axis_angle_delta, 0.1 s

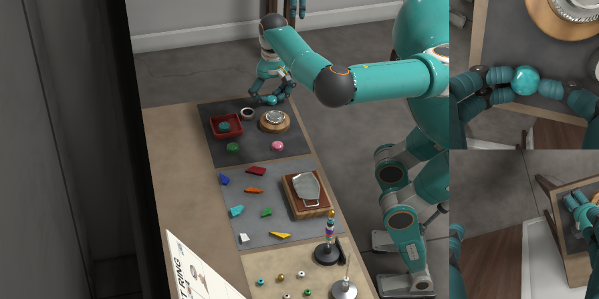R 439 -17 242, 0 0 -100, 0 100 0, 126, tips 0 -75 146, 12 74 147, -12 74 147. L 500 127 10, -1 1 -100, 88 47 0, 22, tips 0 22 130, 12 -17 131, -12 -16 130. Camera 535 1715 1305, 4 -73 -68, -100 -4 -2

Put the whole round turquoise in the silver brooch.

right position: 0.0 0.0 0.0
left position: 0.0 0.4 2.4; rotation: 0.00 0.00 1.00 7.6; gripper: 0.7; thumb: 0.0 -0.3 -0.1; index: 0.0 0.4 -0.2; middle: 0.0 0.2 -0.1
